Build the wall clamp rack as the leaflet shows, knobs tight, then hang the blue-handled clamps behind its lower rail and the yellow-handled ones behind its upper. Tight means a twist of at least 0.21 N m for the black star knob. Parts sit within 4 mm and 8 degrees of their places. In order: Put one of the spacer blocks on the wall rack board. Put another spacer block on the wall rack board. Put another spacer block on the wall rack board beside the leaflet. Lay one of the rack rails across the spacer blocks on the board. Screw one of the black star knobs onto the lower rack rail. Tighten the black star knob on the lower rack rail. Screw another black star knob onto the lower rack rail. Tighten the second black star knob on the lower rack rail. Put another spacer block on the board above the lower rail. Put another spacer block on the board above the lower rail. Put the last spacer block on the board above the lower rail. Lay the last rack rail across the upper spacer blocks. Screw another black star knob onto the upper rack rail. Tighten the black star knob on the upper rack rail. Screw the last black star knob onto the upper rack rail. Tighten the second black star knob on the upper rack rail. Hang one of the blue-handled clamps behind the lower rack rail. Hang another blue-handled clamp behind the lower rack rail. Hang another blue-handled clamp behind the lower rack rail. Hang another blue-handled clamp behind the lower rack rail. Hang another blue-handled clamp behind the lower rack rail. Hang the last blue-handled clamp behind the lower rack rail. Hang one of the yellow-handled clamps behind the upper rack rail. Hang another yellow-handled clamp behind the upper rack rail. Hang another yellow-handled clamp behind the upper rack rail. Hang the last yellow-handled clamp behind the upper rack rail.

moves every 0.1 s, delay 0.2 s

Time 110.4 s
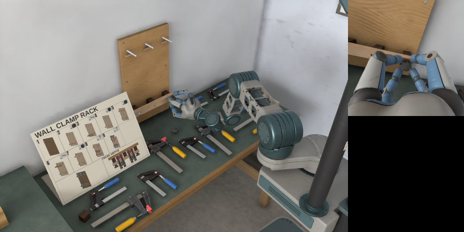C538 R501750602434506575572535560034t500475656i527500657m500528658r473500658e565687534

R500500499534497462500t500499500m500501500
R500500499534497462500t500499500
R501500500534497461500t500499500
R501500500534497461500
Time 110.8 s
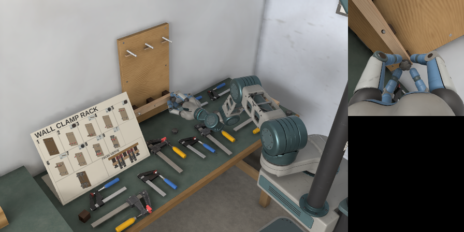C538 R501750602434506575568461562036t500473657i528500658m500528658r472500658e566688526

R500500500534497462500
R500500499534497462500
R500499500534497462500
R501500500533497461500
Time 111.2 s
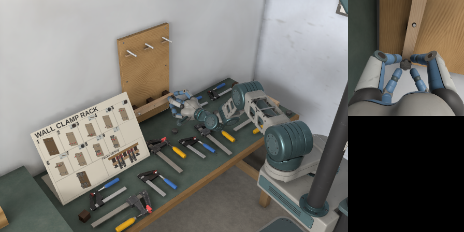C538 R501750602434506575525408530037t500472657i528500658m500528658r472500658e567690520

R501500500534497461500
R500500499534497462500
R500500500534497462500
R500500500534497461500
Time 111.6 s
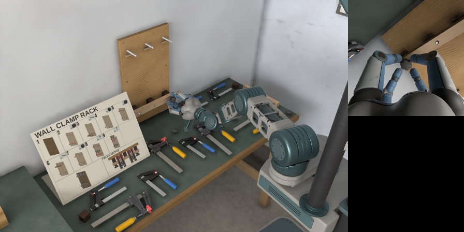C538 R501750602434507575468407481037t500472657i528500658m500528658r472500658e569692515

R500499500534497461500
R500500500534497462500
R501501500534497462500e506516484
R500500500534496462500
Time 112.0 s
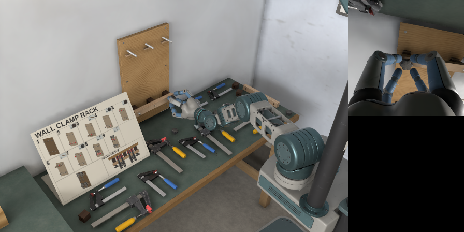C538 R501750602435507575429459442037t500472657i528500658m500528658r472500658e570696510

R500499499534496462500
R501500500528498469500
R500500499520499477500
R500500500511499487500
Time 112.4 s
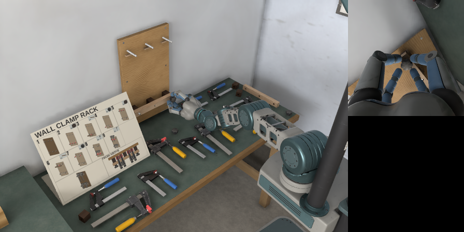C538 R501750602434507575430531436037t500472657i528500658m500528658r472500658e572701505

hold
R500500501501500500500
hold
Rt500504500i495500500m500494500r505500500
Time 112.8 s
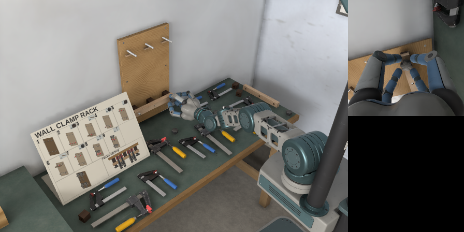C538 R501750602435507575437551441037t500472657i528500658m500528658r472500658e572701505

hold
Rt500504500i495500500m500494500r505500500
Rt500505500i495500500m500499499r505500500
Ri499500500r505500500
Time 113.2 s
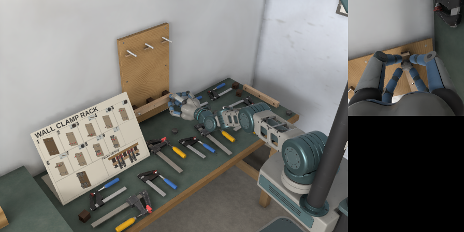C538 R501750602435507575437551441030t500475657i525500658m500525658r476500658e572701505

Rt500505500r501500500
Rt500502499i494500498m500493498r505500498
Rt500505497i486500494m500486495r511500494
Rt500507496i484500493m500483493r514500493
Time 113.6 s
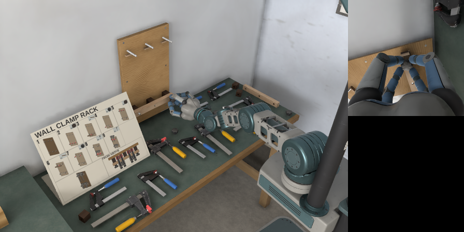C538 R501750602435507575437551441027t500479658i524500658m500525658r478500658e572701505

Rm500485493
Rm500486494
R500500501
Ri485500493r514500494
Rt500508496m500485493
R499500501499500501500i484500492m500484493r515500493
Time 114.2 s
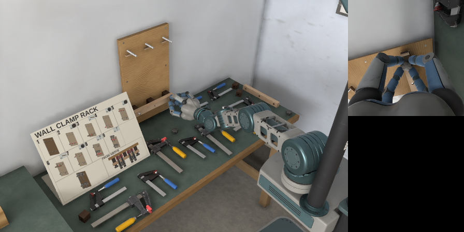C538 R501750602435507575437551441024t500480657i522500658m500523657r479500657e572702505

R499500501493501507500i483500492
R500500501486502515500t500509496i482500491m500483492r516500492
R500500501477502526500t500510495i481500490m500481491r518500491
R500500500470503534500
R500499500466504538500
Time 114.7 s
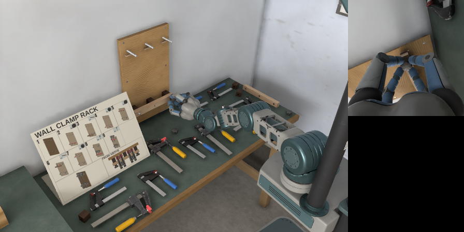C538 R501750602435507575428524435024t500480656i522500657m500523657r479500657e571700507

R499499501465504538500
R499499501465504538500
R499499501465504539500
R499499501466504539500
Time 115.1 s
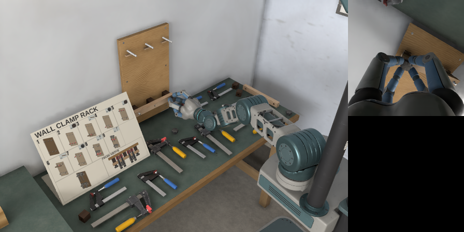C538 R501750602435508575432450446024t500479657i522500657m500522657r479500657e569695511

R499499501466504538500
R500499501465504538500i481500491m501483492
R500498501465503539500
R499498501466503539500
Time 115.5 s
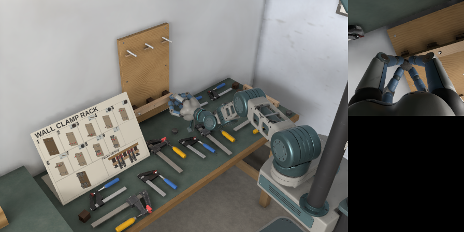C538 R500750602435508575474404488024t500479657i522500657m500522657r479500657e567691516

R499498501466504538500
R500498501465504538500
R500498501465504538500
R500498501466504539500
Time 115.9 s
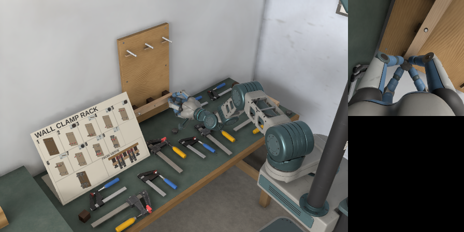C538 R500750602434508575531412536024t500479657i522500657m500522657r479500657e566687523

R500498501466503539500
R500498501466503538500
R500498501465503538500
R500498502465504539500t500511495m500484493r519500490
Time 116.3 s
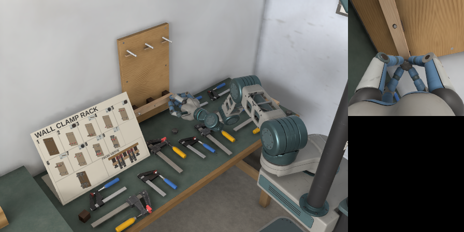C538 R500750602434508575570469565024t500479657i521500657m500522657r479500658e565686531

R500499502466504539500
R500499501466503538500
R500499501466503538500
R500499502465504539500
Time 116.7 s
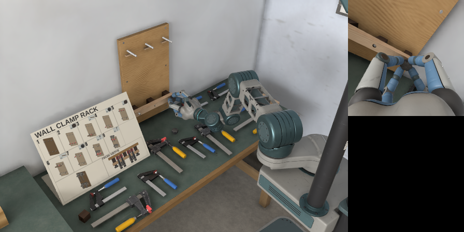C538 R500750602434507575566552554024t500479656i521500657m500522657r479500658e565686539

R500499501465504539500
R500499501466503538500
R500499501467503537500i483499492m500482492
R500499501472503532500i483499492r520499490
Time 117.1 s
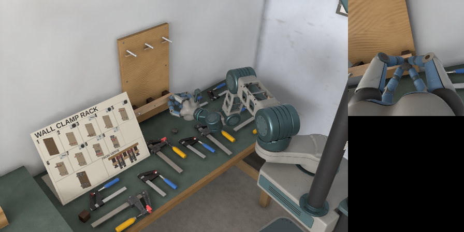C538 R500750602434507575530594517024t500480656i521500657m500523657r479500658e564687546

R500500501479502524500
R500500501489501513500
hold
hold
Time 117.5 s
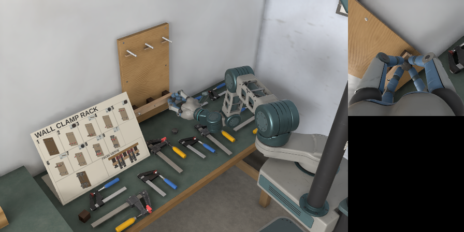C538 R500750602434507575494599485023t500480656i521500657m500522658r479500657e564689551

Rt500508497i486500494m500486494r516500492
Rt500503499i494500498m500494498r506500497
Rt500499500i501500500m500501500r499500500
Rt500497500i503500500m500503500r497500500e501497496
R500499501t500495500i505500500m500505500r496500500
Rt500494500i506500499m500505499r494500499
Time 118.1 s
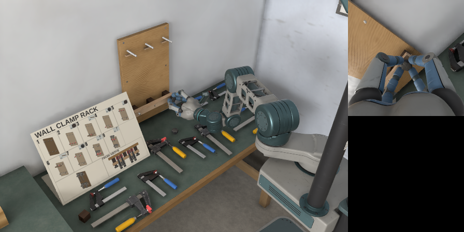C538 R500750602434507575493599486027t500478656i523500657m500525658r477500658e564689550

Rt500495501i504500500m500504499
Rm500501499r497500500
R500501499501500499500
R500501499506499493500m500499500
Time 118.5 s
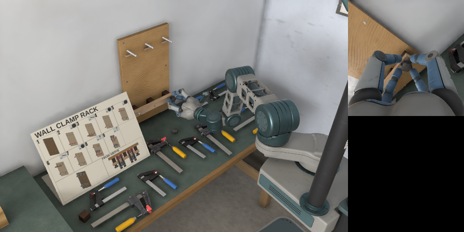C538 R500750603434507575494599486038t500472657i528500657m500529657r471500657e564689550

R500500500513498485500e502495487
R500499500523498474500e502493481
R500499499531497466500e501495481
R500500500534497462500
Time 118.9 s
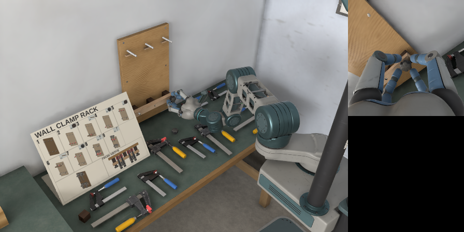C538 R500750602434507575516599505038t500472657i528500657m500528657r471500658e565688545

R501500500534497462500
R500499500534497462500
R501500500534497461500
R500500500534497461500
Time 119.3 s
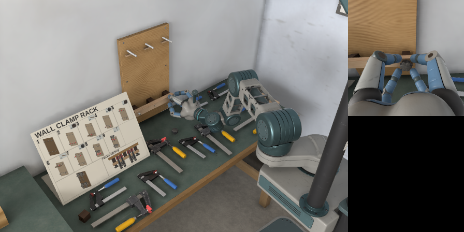C538 R500750602434506575562561550038t500472657i528500657m500528657r471500658e565687538

R500499499534497462500
R500500499534497462500
R501500500534497462500
R501500500534497462500
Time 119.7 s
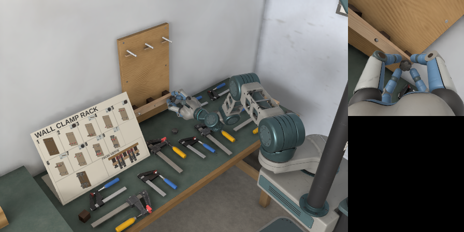C538 R500750602434506575574488566038t500472657i528500657m500528657r471500658e565687531

R500500500534497462500
R500500500534497461500
R500500500534497461500
R500500500534497462500
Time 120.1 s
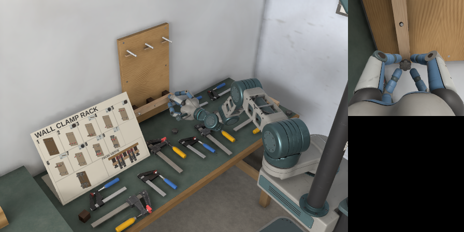C538 R500750602434506575544423545038t500472657i528500657m500528657r471500658e566688524

R500500500534497462500
R500499500534497462500
R501500499534497461500
R501500499534497461500
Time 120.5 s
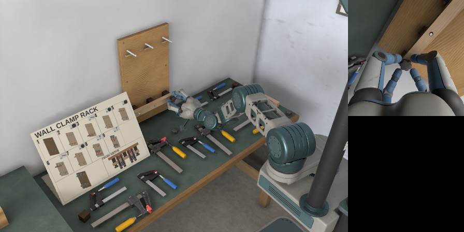C538 R500750602434506575483402493038t500472657i528500657m500528657r471500658e567691518

R500500500534497462500
R500500500534497462500
R500500500534497462500
R500500500534496462500e506514485
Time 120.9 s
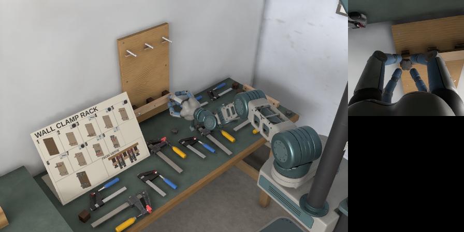C538 R500750603434506575441434454038t500472657i528500657m500528657r471500658e569694513

R500501500534496461500e507515485
R501500499535497462500
R501501500534497463500
R500498500528498469500
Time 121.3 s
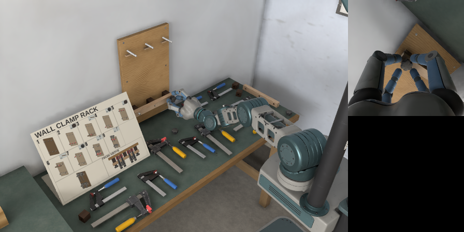C538 R501750602434507575425505434038t500472657i528500657m500528657r471500658e571700508

R500500500521499477500
R499500500511499487500
hold
hold
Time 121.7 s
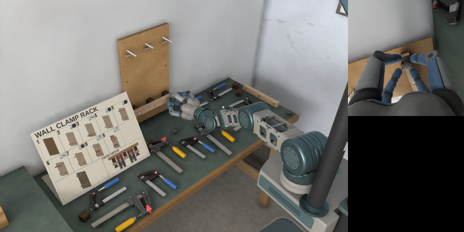C538 R500750603434507575438551441038t500472657i528500657m500528657r471500658e572701506

hold
Rt500505500i496500500m500496500r505500500
Ri495500500
Rt500505500m500495500r505500500
Rt500505500i495500500m500495500r505500500
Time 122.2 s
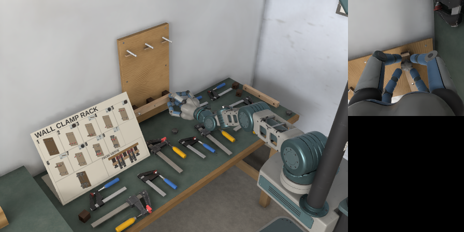C538 R500750603434507575437550441032t500475657i526500657m500526657r474500658e572701506

R501500500501500500500t500505500i499500500m500501500r505500500
Rt500501500m500501500r505500500
R500500500t500503498i493500497m500492497r506500497
Rt500507496i487500494m500485494r511500494
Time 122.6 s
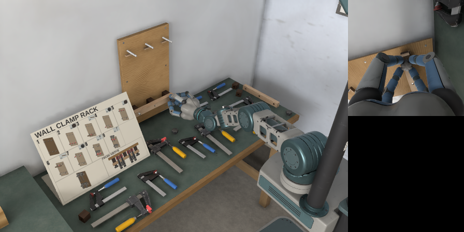C538 R501750602434506575437551441028t500479658i524500658m500526658r478500658e572701506

R499500501t500509495i485500493m500484493r513500493
Rt500508496i487500494m500486494
R500500501
Rt500507497
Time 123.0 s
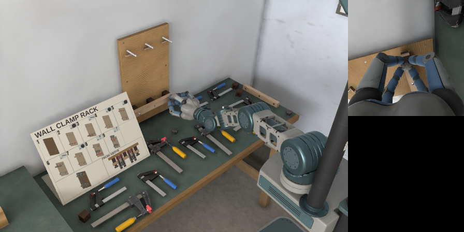C538 R500750603434506575438551441025t500480657i523500657m500523657r479500657e572702506

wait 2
R499500501499500501500
R499500501493501507500
R500500500486501516500t500508496i486500493m500485493r514500493
R500500501477502526500t500509496i484500492m500483492r515500492
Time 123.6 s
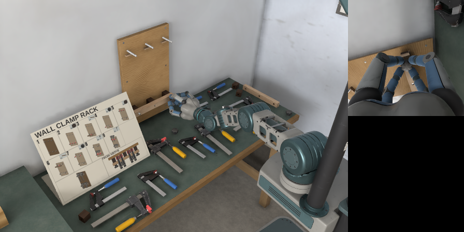C538 R500750603434507575435546439025t500480657i523500657m500523657r479500657e572701506

R499500501469503534500t500511495i482500491m500481491r517500491
R500500500466504537500
R500500500466504538500
R499500501465504539500
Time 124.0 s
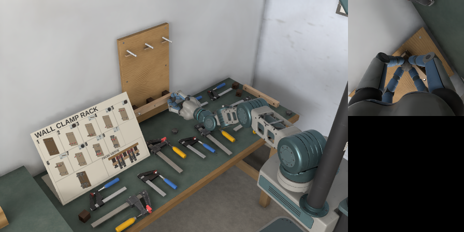C538 R500750603434507575425487436024t500480657i522500657m500523657r479500657e570697509

R499499501465504539500
R499499501465503539500
R499499501466503538500
R499499500466504538500m501483492
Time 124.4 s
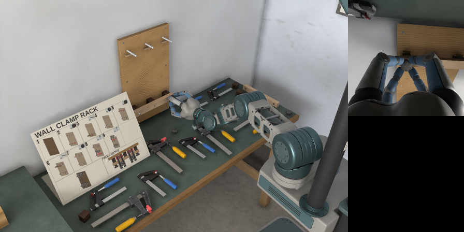C538 R500750603435507575450421464024t500479657i522500657m500522657r479500657e568693515

R499499500465504538500
R499498501465503539500
R500498501466503539500
R500498501466504538500
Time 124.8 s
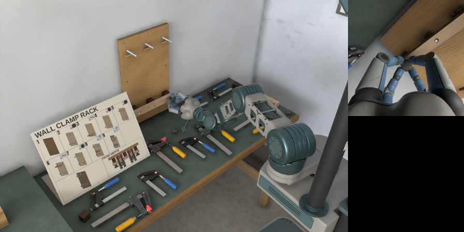C538 R500750603435507575503401512024t500479657i522500656m500522656r479500657e566689521

R500498501466504538500
R500498501465503539500
R500498501465503539500
R500498501466504538500i484500493m501484493
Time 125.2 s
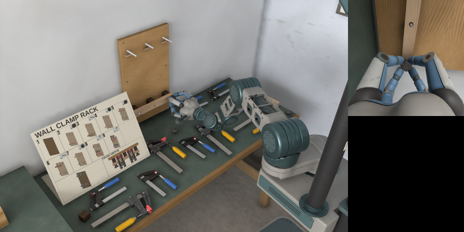C538 R500750603434507575555436554024t500479657i521500656m500522656r479500657e565687528

R500498501466504538500
R500498502466503539500
R500499502466503539500
R500499501466503538500
